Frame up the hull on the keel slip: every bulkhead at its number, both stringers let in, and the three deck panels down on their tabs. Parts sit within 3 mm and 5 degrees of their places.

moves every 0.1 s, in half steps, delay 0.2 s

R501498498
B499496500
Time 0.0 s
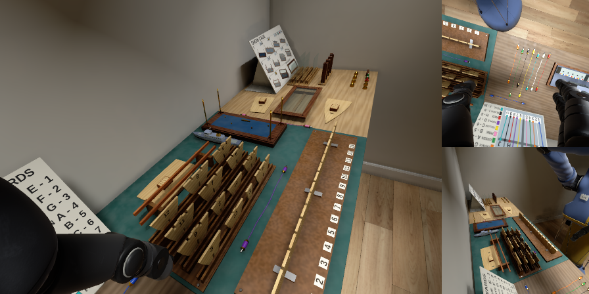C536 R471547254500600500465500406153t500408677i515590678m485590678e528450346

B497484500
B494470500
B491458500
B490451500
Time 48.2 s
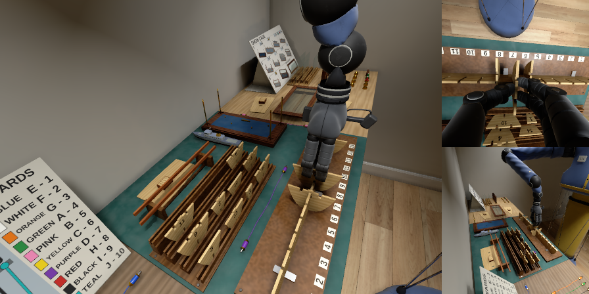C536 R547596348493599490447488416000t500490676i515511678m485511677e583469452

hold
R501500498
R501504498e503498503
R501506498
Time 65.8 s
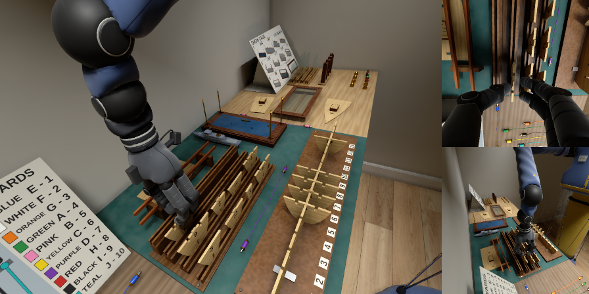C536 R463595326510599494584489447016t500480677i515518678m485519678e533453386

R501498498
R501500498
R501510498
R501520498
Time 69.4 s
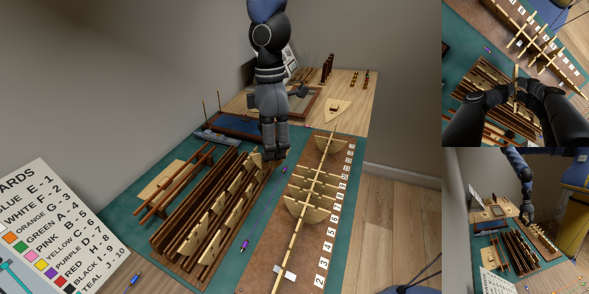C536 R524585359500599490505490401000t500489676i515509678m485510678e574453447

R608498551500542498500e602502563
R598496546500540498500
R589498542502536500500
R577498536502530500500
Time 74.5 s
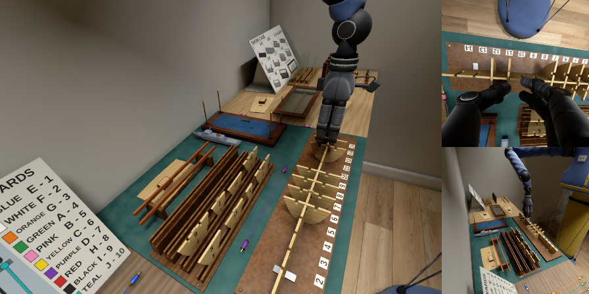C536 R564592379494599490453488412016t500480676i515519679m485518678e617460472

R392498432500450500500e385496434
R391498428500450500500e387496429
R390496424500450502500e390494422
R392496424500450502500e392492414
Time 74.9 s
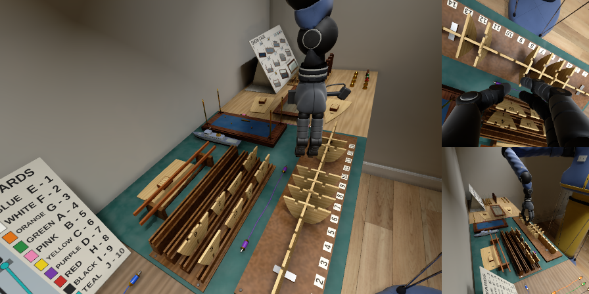C536 R542592366498599489485489402016t500480676i515519679m485518678e592459459

R391494426500448500500
R391496426500448500500
R389498427500450502500
R391498428500452502500e414490396
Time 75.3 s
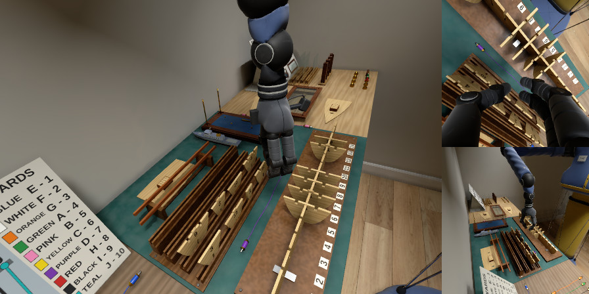C536 R519591350503599489523489403016t500480676i515519679m485518678e568457440

R396496431500452502500e419482392
R403496435500454502500
R413498441500460502500
R423498447500464502500
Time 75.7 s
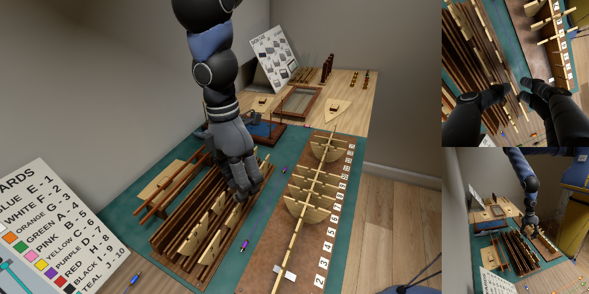C536 R493592333507599491560489421016t500480676i515519679m485518678e546454412

R433498455501468504500
R445504462501474504500
R457514469500478502500
R472522478500484502500
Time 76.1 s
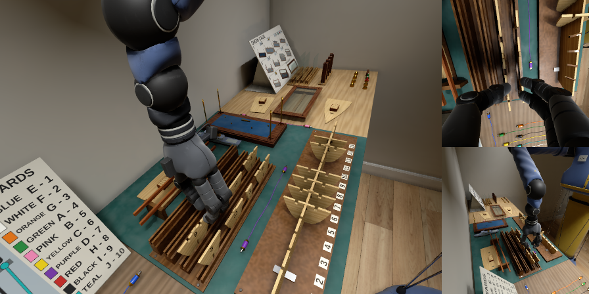C536 R479592324509599493577489437016t500480676i515519679m485518678e538453398

R486524487500492502500
R497518495500496502500
hold
hold
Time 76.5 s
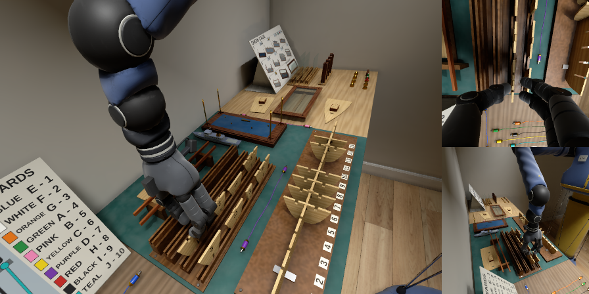C536 R472596319509599494584489447016t500480676i515519679m485518678e534456388

hold
R501510498
R501522498
R502528500
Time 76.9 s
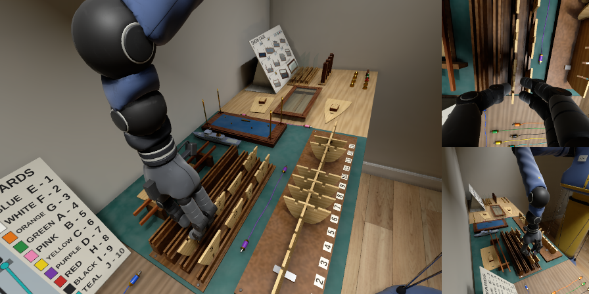C536 R472597319509599494584489447016t500480676i515519679m485518678e534456388

R502524500
R504522499
R503516497
hold
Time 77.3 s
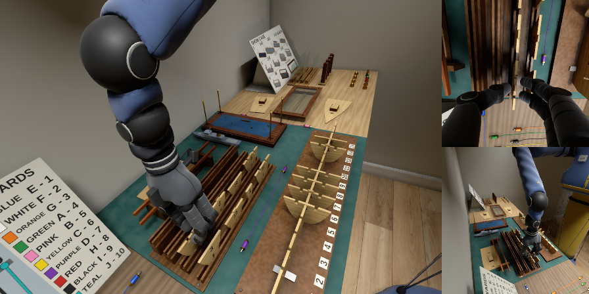C536 R472603319509599494584489447016t500480676i515519679m485518678e534460387

R501500498
hold
hold
Rt500504500i500494499m500495500
hold
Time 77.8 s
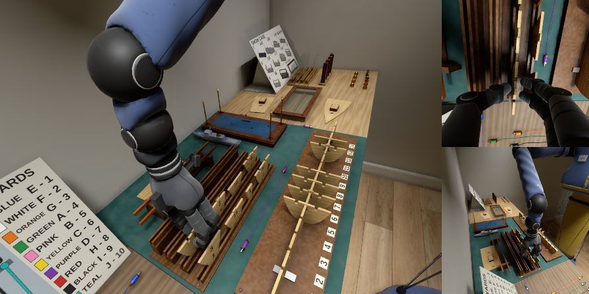C536 R472605319509599494584489447016t500480676i515519679m485518678e534462387

Rt500504501i500494500m500495500
Rt500504500i500495500m500494500
Rt500505500i500495500m500495500
Rt500505500i500494500m500494500
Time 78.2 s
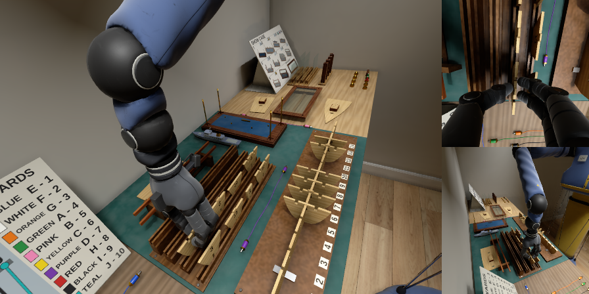C536 R472605319509599494584489447007t500484677i515513678m485514678e534462387

Rt500504498i500497498m500496498
Rt500514493i500490495m500489495
Rt500523487i500483491m500482491
Rt500525486i500481490m500481490
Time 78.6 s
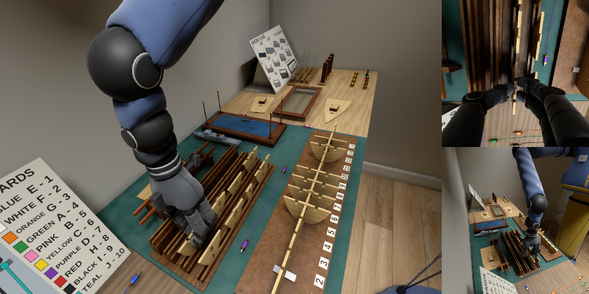C536 R472605319509599494584489447002t500486677i515510678m485510678e534462387

R501486498t500525487i500480491
R501468498t500524487m500480490
R501444498502506500500m500481491
R501426498502518500500
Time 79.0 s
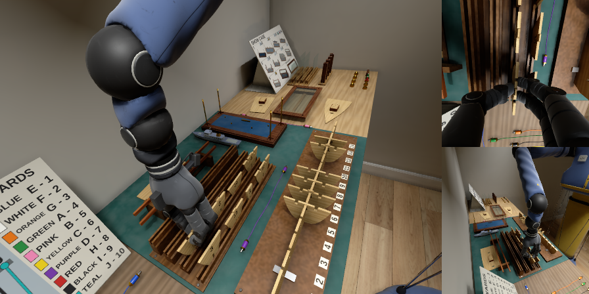C536 R472604319509599494584490447000t500488676i515509677m485509678e534462387

R516422506500530500500
R544426520500540498500
R575446537500548498500e542482593
R598474548500552498500
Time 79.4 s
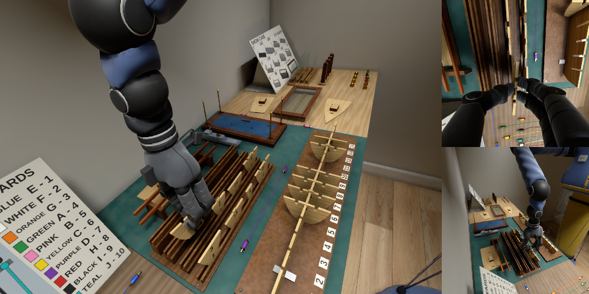C536 R474589321507600493575490434000t500488676i515509678m485509678e536454393

R613492554500554498500
R617500555500554498500
R614498554500554498500e575522601
R614500554500552498500e577518594
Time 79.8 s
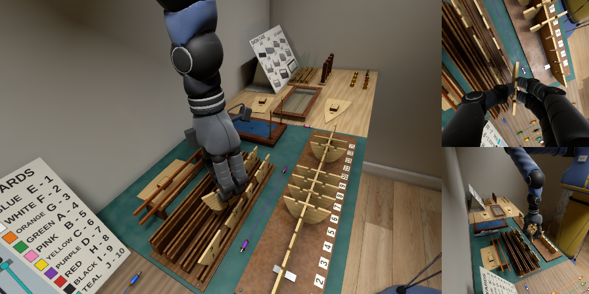C536 R495584331504600491545490411000t500488676i515509678m485509678e548453416

R613498554500552498500e583514593
R613500556500554498500
R611500555500552498500
R606500552500548498500
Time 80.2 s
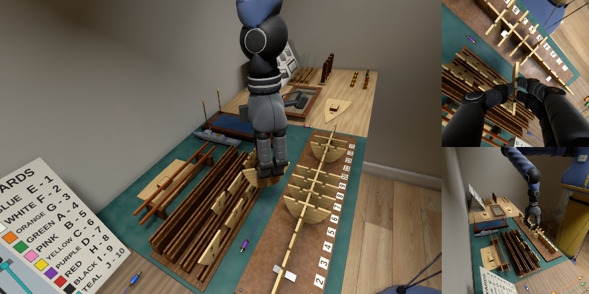C536 R518584344500599490507490401000t500488676i515509678m485509678e564456437

R596500546500546498500e581510562
R587498542500542498500e578504555
R577498536501536498500
R568500534501532498500
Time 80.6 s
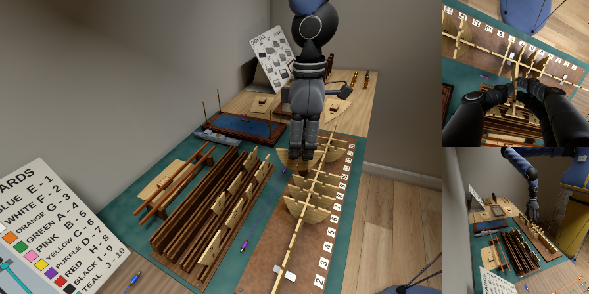C536 R540584355496599490472489405000t500488676i515509678m485509678e583460453

R559502529500528500500
R551504522500522500500
R537508516501514498500
R523512509501508498500
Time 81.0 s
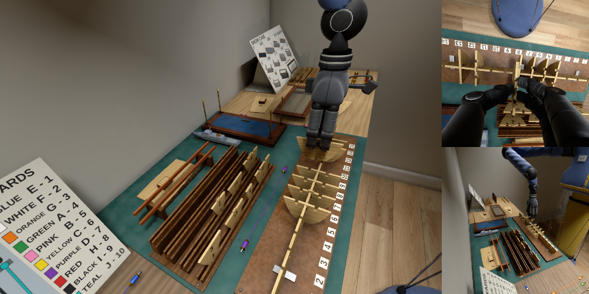C536 R553584363494599491451489414000t500488676i515509678m485509678e597461462

R509512504
R504506499500500500500
hold
hold
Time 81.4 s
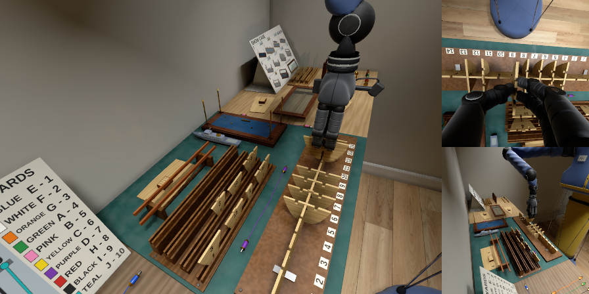C536 R558587365495599492447490416000t500488676i515509678m485509678e601463464

R501498498
R503502497498498500500
R503508495
R501516498e507508502
R501524498e504512501
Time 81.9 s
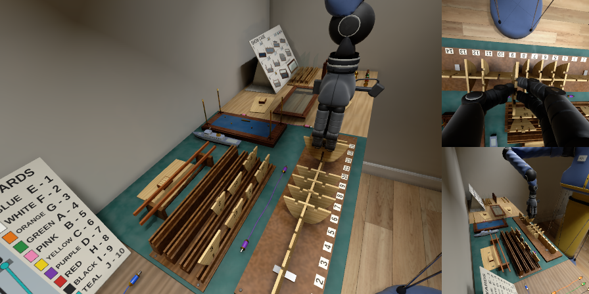C536 R558588365494599491447489416000t500488676i515509678m485509678e602464465

R501526498e506516500
R501524498
R501522498
R501512498
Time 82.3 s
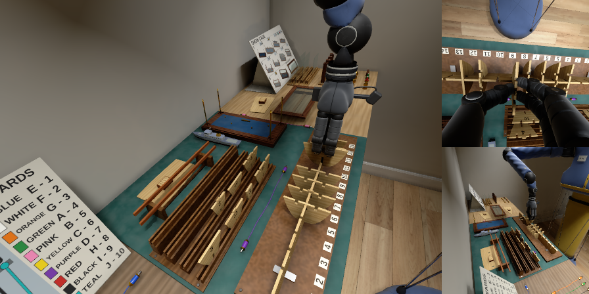C536 R558593365495599490448489416000t500488676i515509678m485509678e602466464

hold
hold
Rt500524488i500480490
hold
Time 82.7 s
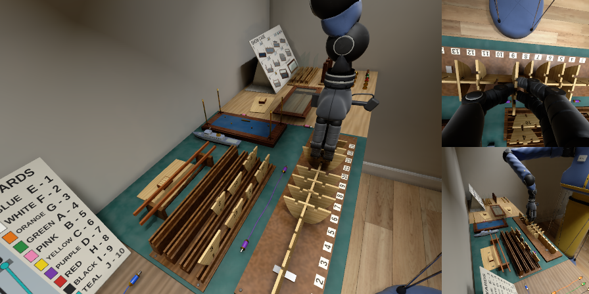C536 R558596365494599490448489416000t500488676i515509678m485509678e602468464

R501498498
R501500498
R501504498
R501506498
R501510498
R501510496
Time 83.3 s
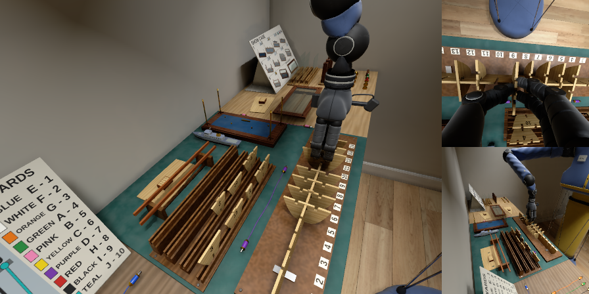C536 R558596365494599490448489416000t500488676i515509678m485509678e602469464

R501506496
hold
hold
R501498498t500518491i500484492m500485493
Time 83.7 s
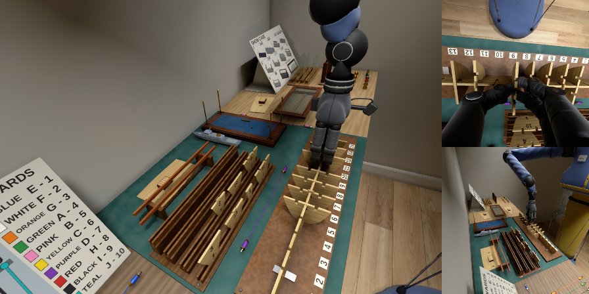C536 R558599365495599490448489416000t500488676i515509678m485509678e602470463

Rt500506498i500495498m500495498
Rt500499500i500501500m500501500
Rt500498500i500502500m500502500
Rt500497500i500503500m500503500
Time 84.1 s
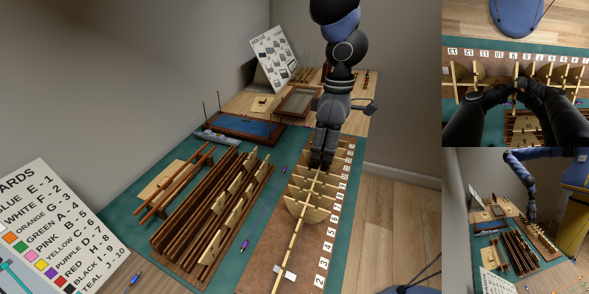C536 R558599365494599490448489416000t500487676i515510678m485510678e602470463

Rt500496500i500504500m500504500
Rt500494500i500507500m500507500
Rt500496500
Rt500498500
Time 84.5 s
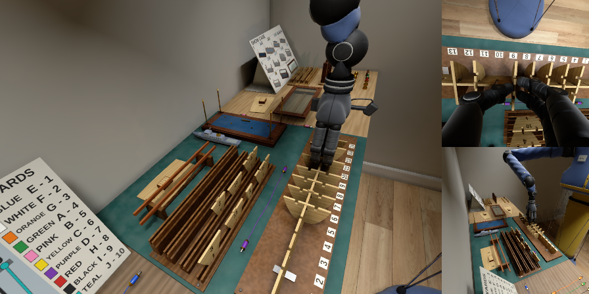C536 R558599365494599490448489416008t500483676i515514678m485513678e602470463

hold
R500494498
R498478499500496500500
R492462500500488500500
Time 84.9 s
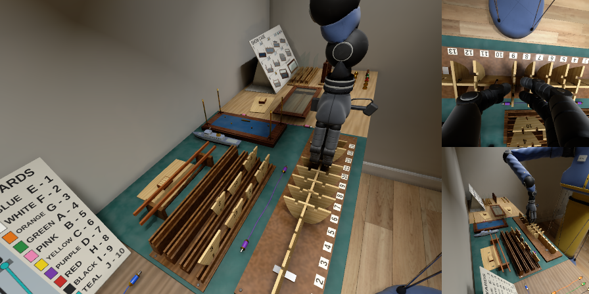C536 R558599365494599490448489416016t500480676i515519678m485518678e602470463

R473462507500468500500e495464503
R450474515500450500500e485466498
R435488518500440500500e478472493
R431496521500438500500
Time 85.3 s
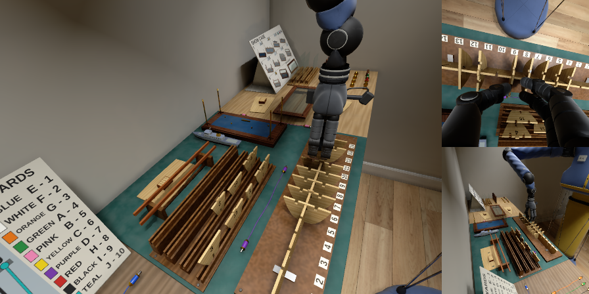C536 R552592367496599489467488406016t500480676i515519678m485519678e600464464

R433498521502440500500
R435498518502440501500
R435496518500440502500e459476477
R435496520500440500500
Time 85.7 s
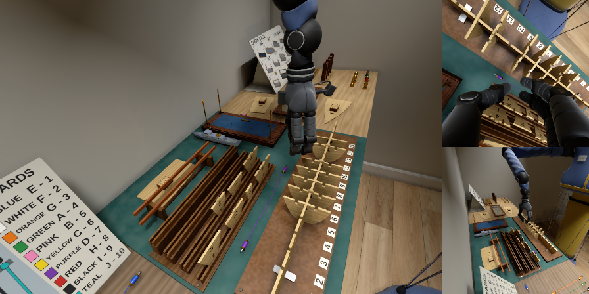C536 R539592371501599489505489401016t500480676i515519678m485519678e595461461

R431496519502440501500
R434498516502438501500
R435498518502440501500
R437498520500442502500e452480465
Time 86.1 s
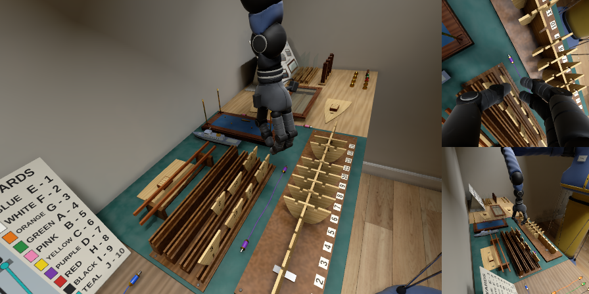C536 R525592375505599490548489413016t500480676i515519678m485519678e585456455

R448508515500448502500
R459518510502456501500
R477524506502472501500
R490520502500488502500
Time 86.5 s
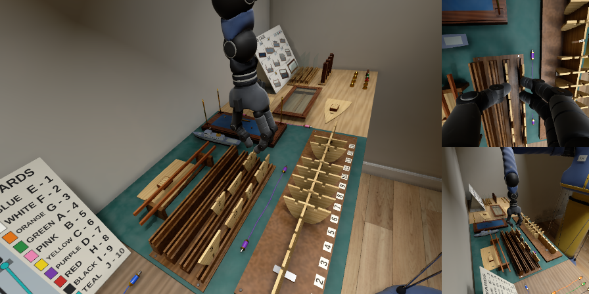C536 R513594379509599493579489439016t500480676i515519678m485519678e576452448

R500512500500496502500
hold
hold
hold
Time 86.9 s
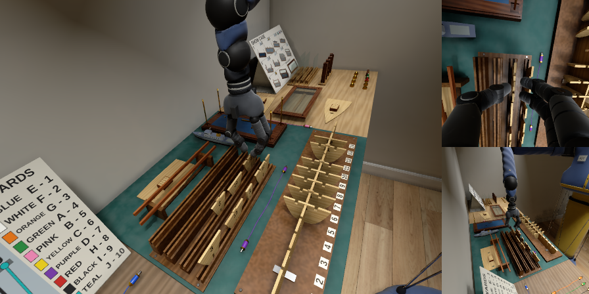C536 R510598380509599494584490447016t500480676i515519678m485519678e572454445

R501508496
R501520498
R501526498
R501524498
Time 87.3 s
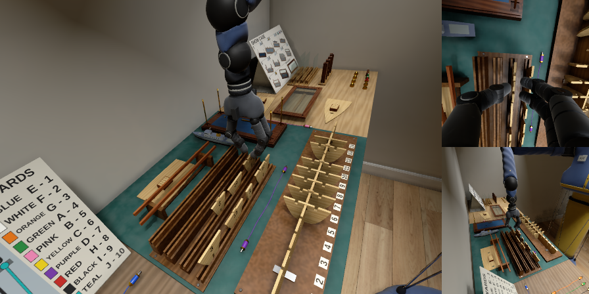C536 R510600380509599494584490447016t500480676i515519678m485519678e572455444

R501520498
R504514499500500500500
hold
R501500498
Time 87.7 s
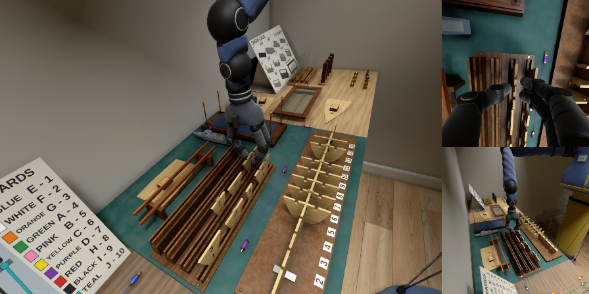C536 R510605380509599494584490447016t500480676i515519678m485519678e571458444

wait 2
Rt500504500i500496500m500496500
Ri500495500m500495500
Rt500504500i500495500
Rt500504500i500495500m500495500
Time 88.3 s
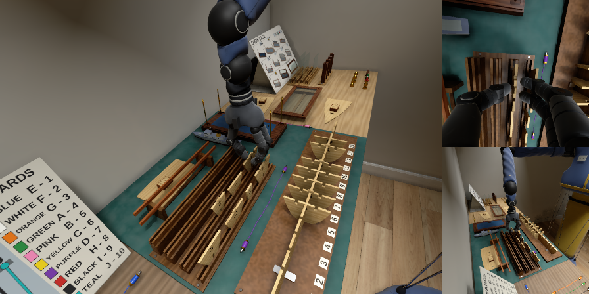C536 R510605380509599494584490447015t500481676i515518678m485518678e571459444

Rt500504500i500495500m500495500
Rt500504500i500495500m500495500
Rt500499500i500495500m500495500
Rt500505498i500496498m500496498
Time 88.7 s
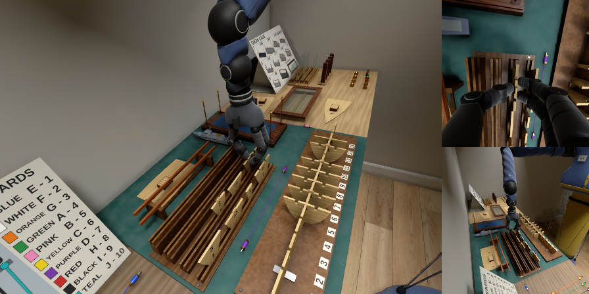C536 R510605380509599494584490447003t500486677i515512678m485512678e571459444

Rt500515493i500489495m500490495
Rt500525487i500484491m500484491
R501494498t500526486i500482491m500482491
R501476498i500481491m500481491
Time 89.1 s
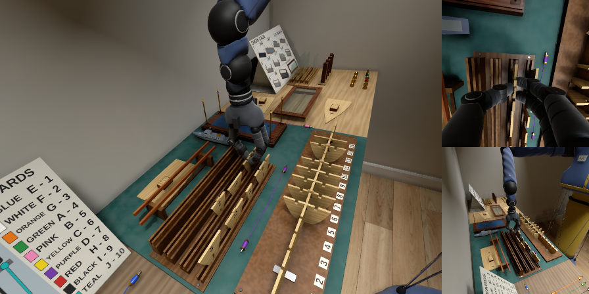C536 R510605380509599494584490447001t500487676i515510678m485510678e571459444

R501454498500504500500
R501432498500518500500
R503420495500534500500
R510422475500548498500e519474518
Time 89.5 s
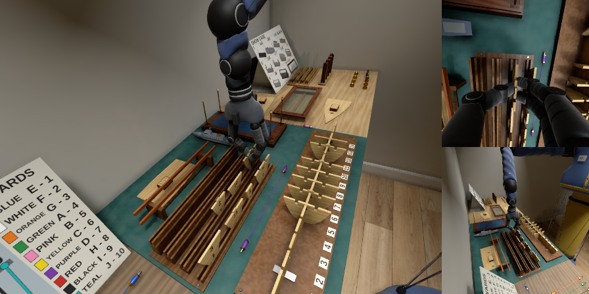C536 R510601380508599494584490446000t500488676i515509678m485509677e572456445

R519436452500556498500e511484510
R523462428502560500500
R530486414501562498500
R532498405500562498500
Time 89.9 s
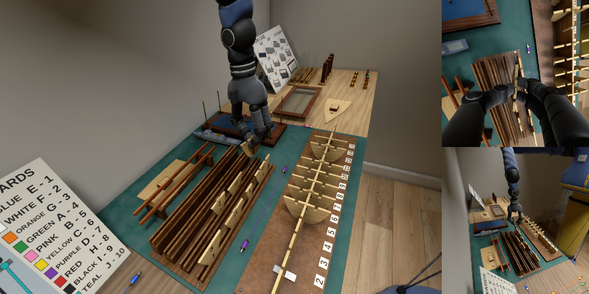C536 R512586375506599491562490422000t500488676i515509678m485509677e577451449

R532498405498560500500
R532498407500560500500e481530482
R535496409500560500500e475528475
R533496409500560500500e472530470
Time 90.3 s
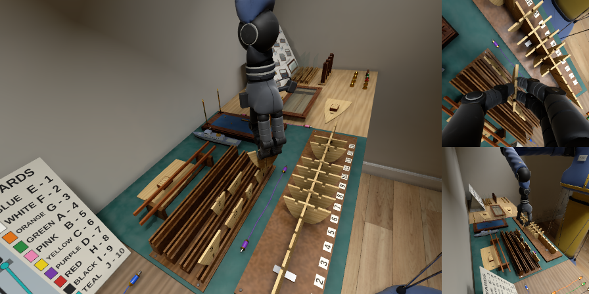C536 R518584357502599490522490403000t500488676i515509678m485509677e574457446

R531498410498558500500e471532466
R531500416498554499500
R527500425498548500500
R523502436500540500500
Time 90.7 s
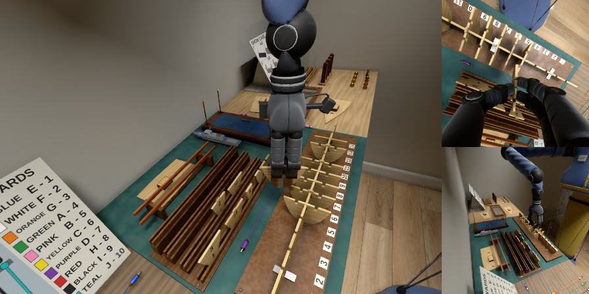C536 R525584338497599490479490403000t500488676i515509678m485509677e567463439

R518506450500532500500
R514510466500520500500
R509514479
R505510488
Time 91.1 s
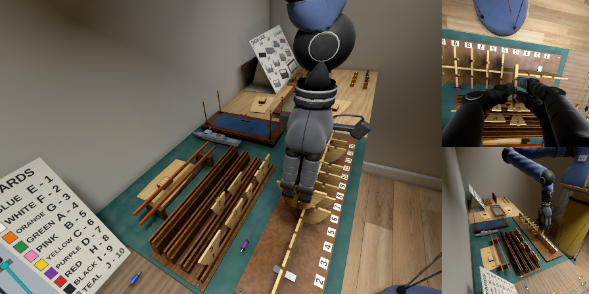C536 R530585324494599491449489415000t500488676i515509678m485509677e561470430

R501502496500500500500
hold
hold
R500500498
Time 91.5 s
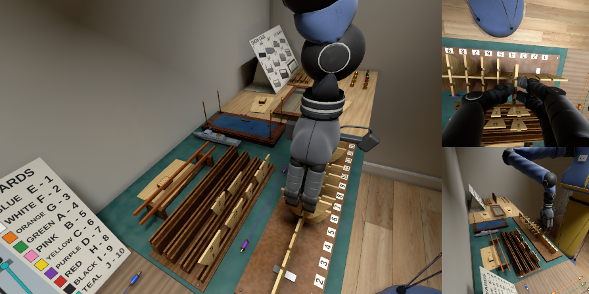C536 R531587322494599491447489416000t500488676i515509678m485509677e560471429

R500504500502502500500
R500510500
R501516498
R501524498
R501528498e504516501
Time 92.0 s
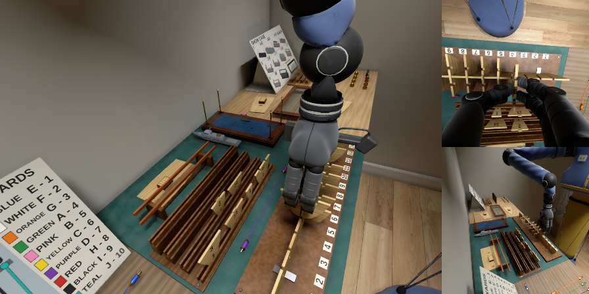C536 R531588323495600492447490416000t500488676i515509678m485509677e560472429

R501526498
R501520498
R501512498
hold
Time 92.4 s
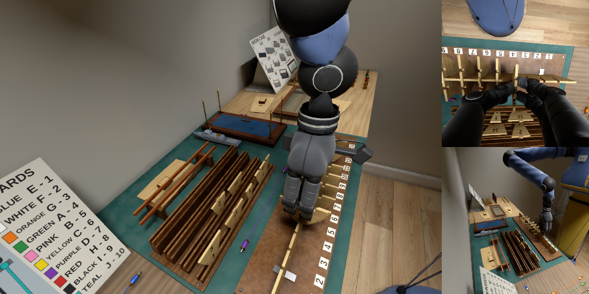C536 R531594323495600492447490416000t500488676i515509678m485509677e560475428

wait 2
R501498498
R501500498
R501504498
R501508498
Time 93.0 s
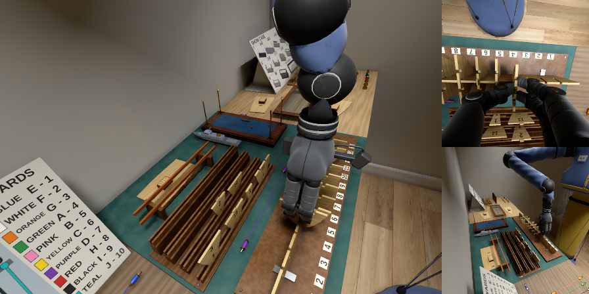C536 R531596323495600492447490416000t500488676i515509678m485509677e560476428

R501510498
R501510498
R501506498
hold
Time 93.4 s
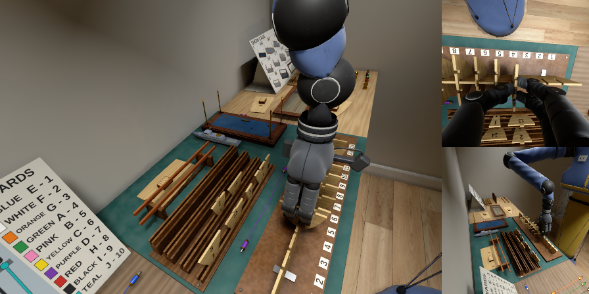C536 R531598323495600492446490416000t500488676i515509678m485509677e561477428

hold
R501498498502500500500t500519491i500485493m500486493
Rt500506497i500495498m500495498
Rt500499500i500501500m500501500
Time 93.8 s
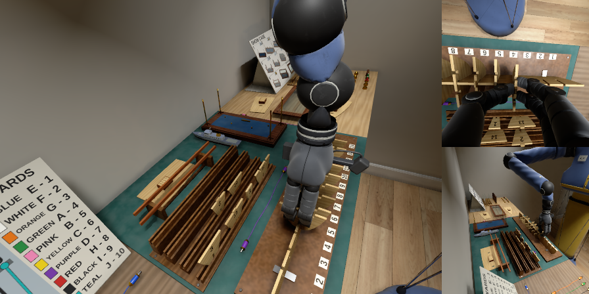C536 R531599323495600492446491416000t500488676i515509678m485509677e561478428

Rt500498500i500502500m500502500
Rt500497500i500503500m500503500
Rt500496500i500504500m500504500
Rt500494500i500507500m500506500
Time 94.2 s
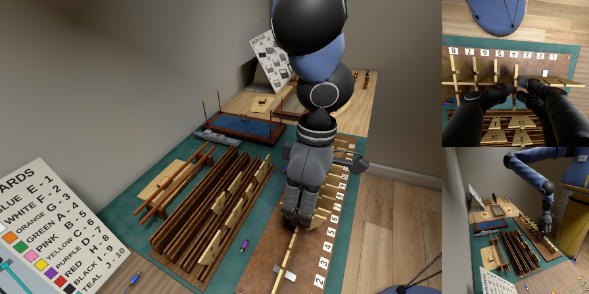C536 R531599323495600493446491416004t500485676i515512678m485512678e560478427

Rt500496500
Ri500504500
Rm500502500
R500494498500498500500
